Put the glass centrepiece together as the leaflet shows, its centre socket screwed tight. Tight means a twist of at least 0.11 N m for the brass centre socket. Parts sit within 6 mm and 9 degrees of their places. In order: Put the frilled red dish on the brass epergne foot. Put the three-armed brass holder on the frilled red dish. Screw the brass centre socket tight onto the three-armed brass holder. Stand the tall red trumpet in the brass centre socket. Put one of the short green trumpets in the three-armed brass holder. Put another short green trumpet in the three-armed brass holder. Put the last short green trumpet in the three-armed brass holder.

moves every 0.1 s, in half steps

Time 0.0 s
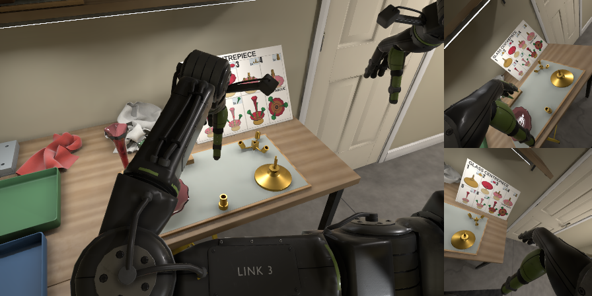C539 R588577404500600500494500600096t515488623i521606624m504606625r487607622l472604602e666539372 L497598383500600500506500400096t515512623i521394624m504394625r487393622l472396602e479572288

R503502497 L501500499
B502503504
L504502498 B508512516
B515524531
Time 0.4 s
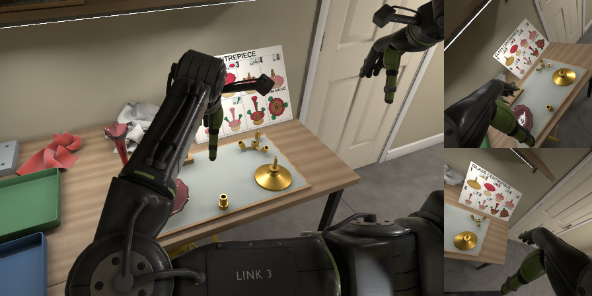C539 R583576404500600500491500600096t515488623i521606624m504606625r487607622l472604602e663539375 L493597381499600500509500400096t515512623i521394624m504394625r487393622l472396602e477572287

R490504505 L492506503 B522535544
B527544554
B529549560
B529550562
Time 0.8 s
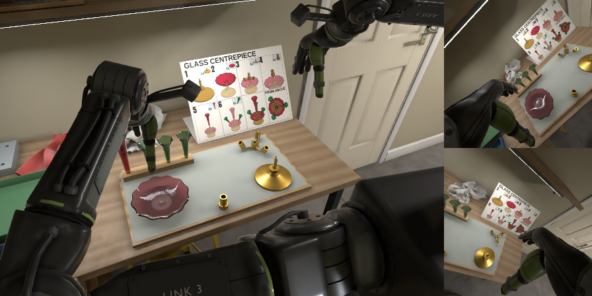C539 R543577410501600500475500597096t515488623i521606624m504606625r487607622l472604602e631539392 L458598371500600500525500403096t515512623i521394624m504394625r487393622l472396602e462572276

B528548560
B525542553
B521534543
B514523529
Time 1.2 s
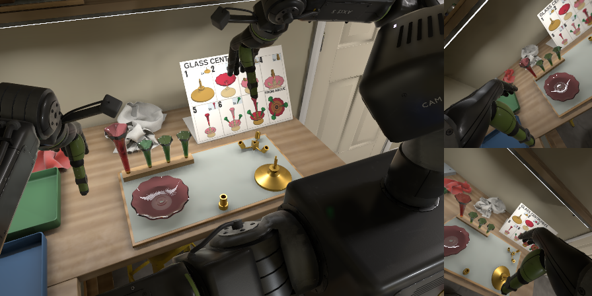C539 R509577407501600500460500592096t515488623i521606624m504606625r487607622l472604602e597539404 L431598356500600500540500408096t515512623i521394624m504394625r487393622l472396602e448572262

B507511514
hold
hold
hold
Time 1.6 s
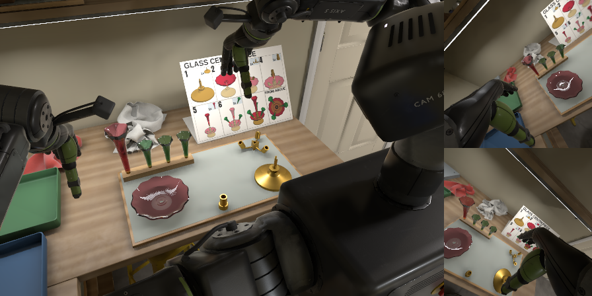C539 R508576407500600500459500591096t515488623i521606624m504606625r487607622l472604602e592539405 L431597355500600500541500409096t515512623i521394624m504394625r487393622l472396602e446572260

hold
hold
hold
R506500500
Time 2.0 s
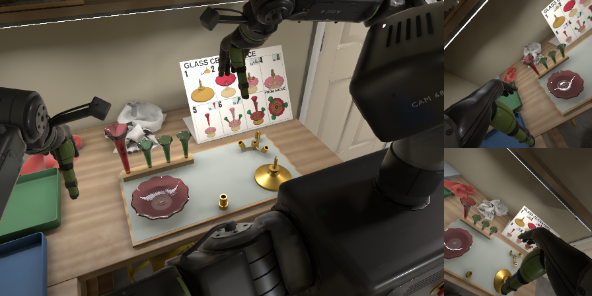C539 R507577406501600500459500591096t515488623i521606624m504606625r487607622l472604602e591539405 L429598354500600500541500409096t515512623i521394624m504394625r487393622l472396602e446572260

hold
hold
hold
hold
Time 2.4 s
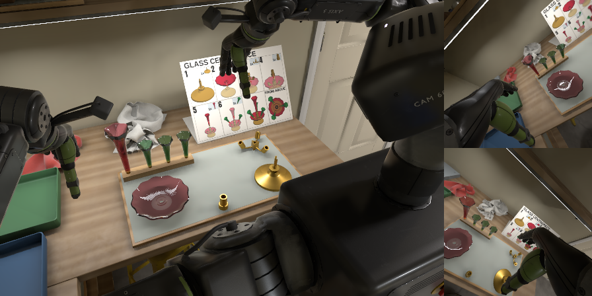C539 R507577407500600500459500591096t515488623i521606624m504606625r487607622l472604602e591539405 L430598355500600500541500409096t515512623i521394624m504394625r487393622l472396602e446572260

Li501500500r500513502l500503502
Li502500500m501500500r501546492l502524507
Li502500500m502500500r502560468l506556494
Lr502547450l507560465
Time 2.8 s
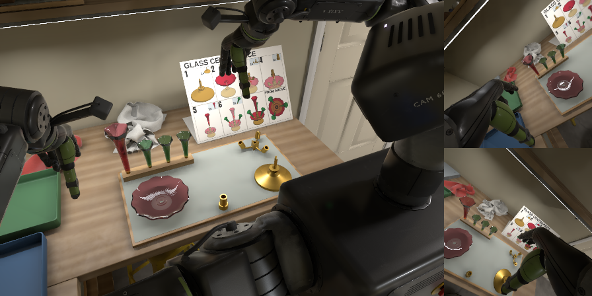C539 R507577407500600500459500591096t515488623i521606624m504606625r487607622l472604602e591539405 L429598355500600500541500409096t515512623i523395624m505394625r488441611l474426609e446572260

Lr502519457l504536454
Lr501504477l501507468
Ll500499487
Ll501499496
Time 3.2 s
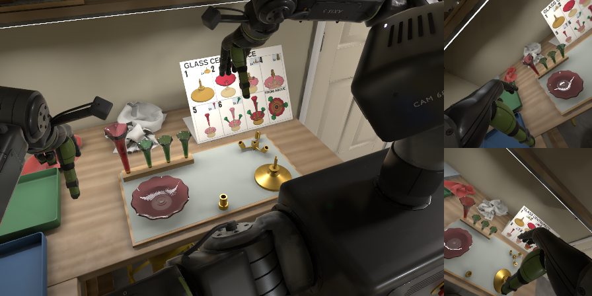C539 R507577407500600500459500591096t515488623i521606624m504606625r487607622l472604602e591539405 L429598355500600500541500409096t515512623i523394624m506394625r490460567l478461562e446572260

Lr500500498
Ri501500500r500487501l500497502 Ll500500498
Ri502500500m501500500r500460494l502476507
Ri502500500m502500500r502440468l506444494 Ll500500499
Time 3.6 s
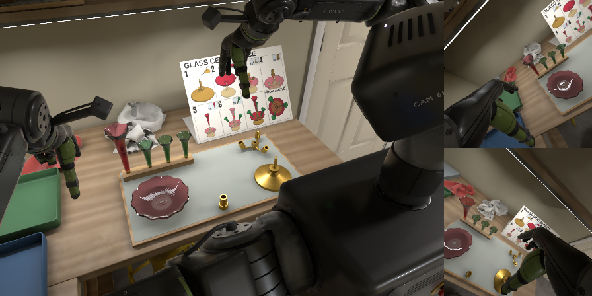C539 R507577407500600500459500591096t515488623i523605624m505606625r487576619l473587609e591539405 L429598355500600500541500409096t515512623i523394624m506394625r490460566l478461560e446572260

Rr503451451l507440465
Rr503478455l504464454
Rl501493468
Rl500501487
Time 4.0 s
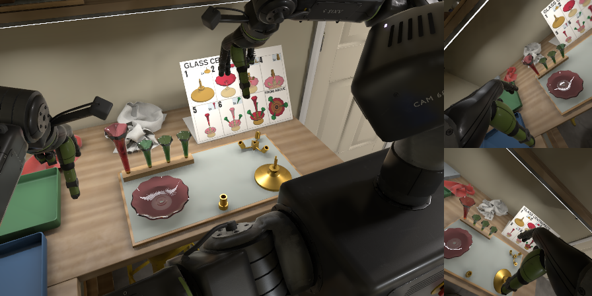C539 R507577407500600500459500591096t515488623i523606624m506606625r490540568l478539563e591539405 L429598355500600500541500409096t515512623i523394624m506394625r490460566l479461560e446572260

Rr500500498l501501496
Rr500500498l501500497
Rr500500499 L497504503500502503500
Rl500500499 L490508507502504507500
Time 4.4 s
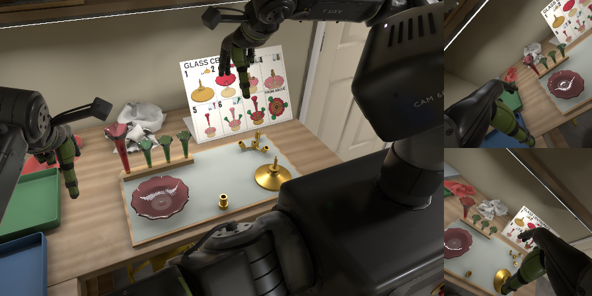C539 R507577407500600500459500591096t515488623i523606624m506606625r490540566l479539560e591539405 L429598355499600500540501408096t515512623i523394624m506394625r490460566l479461560e446572260

L483512512503504511500
L478516518506506517500
L474520522505510521500
L470522527505514527500e490518507
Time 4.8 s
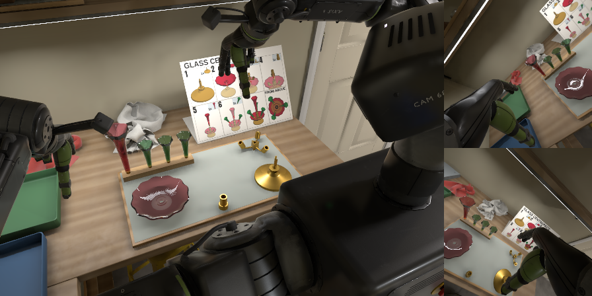C539 R507577407500600500459500591096t515488623i523606624m506606625r490540566l479539560e591539405 L423601359488599503535507407096t515512623i523394624m506394625r490460566l479461560e444574261

L466526531507516531500e489522509
L464528535507520534500e489520509
L466528539507522539500e489518512
L470530543507526545500e489520515
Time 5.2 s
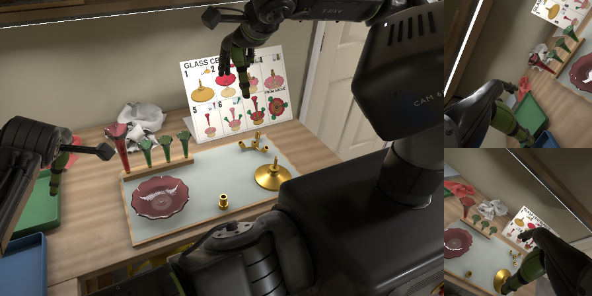C539 R507577407500600500459500591096t515488623i523606624m506606625r490540566l479539560e591539405 L413608368461591513514520403096t515512623i523394624m506394625r490460566l479461560e442578263

L478530550506532549500e488522516
L486528553505538554500e488524516
L496528557505542556500e488524516
L511522559506546561500e488524519
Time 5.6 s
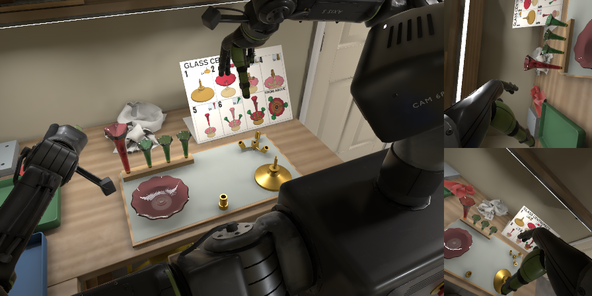C539 R507577407500600500459500591096t515488623i523606624m506606625r490540566l479539560e591540405 L409613381434569531477521405096t515512623i523394624m506394625r490460566l479461560e439584267

L523516560508550565500e488524519
L533506561509554569500e488524519
L543498557511556570500e489520520
L554490553514558573500e491518519
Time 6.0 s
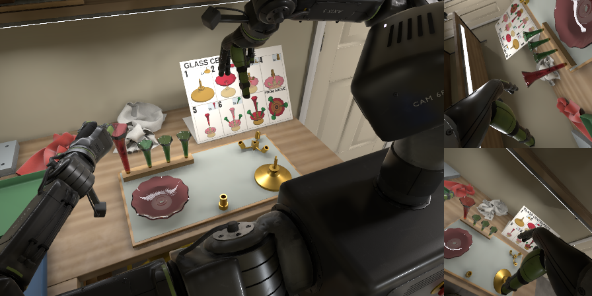C539 R507577407500600500459500591096t515488623i523606624m506606625r490540566l479539560e591539405 L416612396428527564434503425096t515512623i523394624m506394625r490460566l479461560e436589272

L561484546515558577500e492518517
L564482537515558580500
L565484525515558580500
L563490512514558582500
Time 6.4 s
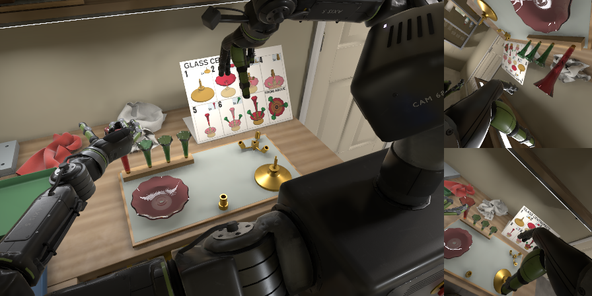C539 R507577407500600500459500591096t515488623i523606624m506606625r490540566l479539560e591540405 L431606404461483591418462458096t515512623i523394624m506394625r490460566l479461560e435593276

L560502504510558583500
L552516494506556582500e493504516
Re497496500 L543532486500556579500e495496517
L532544478497554577500
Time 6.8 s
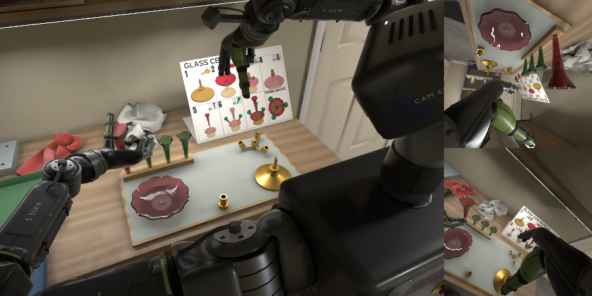C539 R507576407500600500459500591096t515488623i523606624m506606625r490540566l479539560e591539405 L442609403509472595438423483096t515512623i523394624m506394625r490460566l479461560e434594279

L519556471491552574500
L506566464485546568500
L492564459482542563500
Re499502499 L480562457479540557500e495494514
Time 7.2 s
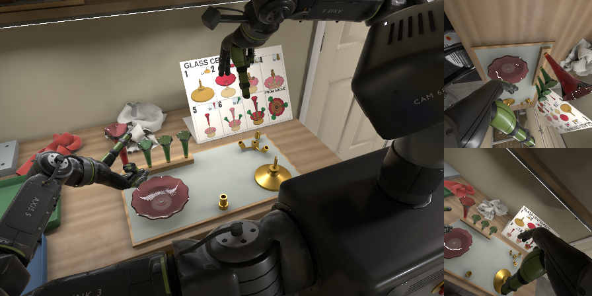C539 R507577407500600500459500591096t515488623i523606624m506606625r490540566l479539560e591539405 L444626394555502583489401509096t515512623i523394624m506394625r490460566l479461560e433594282

L470560456478536550500e495494517
L465552456476530546500e495496512
L463546455474526539500e496496510
L463536457476522535500e496496513
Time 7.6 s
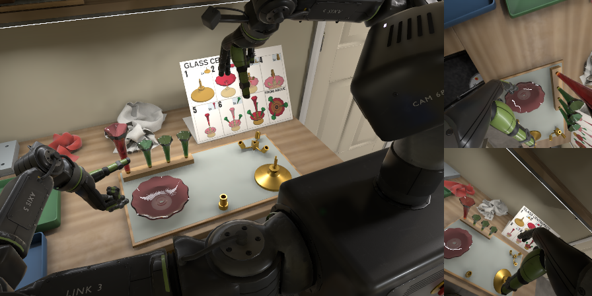C539 R507577407500600500459500591096t515488623i523606624m506606625r490540566l479539560e591540405 L436638384567535566525406525096t515512623i523394624m506394625r490460566l479461560e432593284

L465528462478518529500e497496509
L469522466481514523500e497498509
L475516471484512518500e497498506
L482510481488508513500e499498504
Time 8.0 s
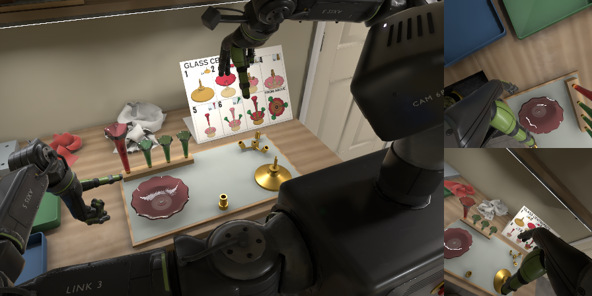C539 R507577407500600500459500591096t515488623i523606624m506606625r490540566l479539560e591540405 L429643376566554552542416534096t515512623i523394624m506394625r490460566l479461560e432593286

L488506486492504509500e499498501
L496504493e500498500
hold
hold
hold
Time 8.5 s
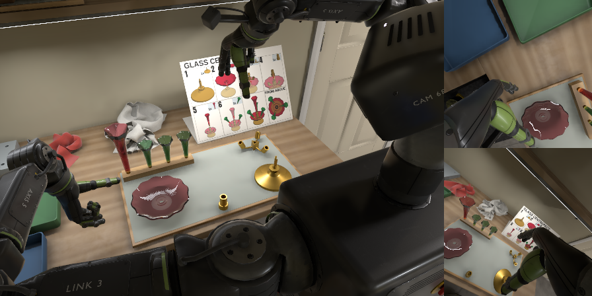C539 R507577407500600500459500591096t515488623i523606624m506606625r490540566l479539560e591539405 L428644375565557550545418535096t515512623i523394624m506394625r490460566l479461560e432592286

hold
hold
L506500497
hold
L504500498
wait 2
L509512505500502503500t500490501i500508501m500505500
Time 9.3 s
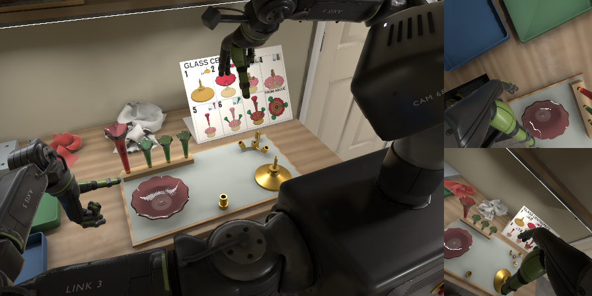C539 R507577407500600500459500591096t515488623i523606624m506606625r490540566l479539560e591539405 L428643375565557550545418536096t515512623i523394624m506394625r490460566l479461560e432592286

L517524511t500488501i500514501m500511500
L520530513499500501500t500486501i500514501m500512500
L520530513t500488500i501511500m500512500
L519530512499500501500t500488500i501511500m500512500
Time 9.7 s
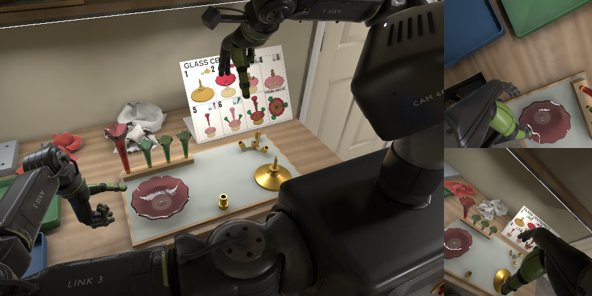C539 R507577407500600500459500591096t515488623i523606624m506606625r490540566l479539560e591539405 L431648377565558550546419536076t515498624i523409626m506406625r490460566l479461560e431593288

L517528511499500504500t500488500i500510500m500512500
L519528512t500488500i500511500m500512500
L517526511499500501500t500490500i500512500m500512500
L512516505t500491500i500512500m500512500
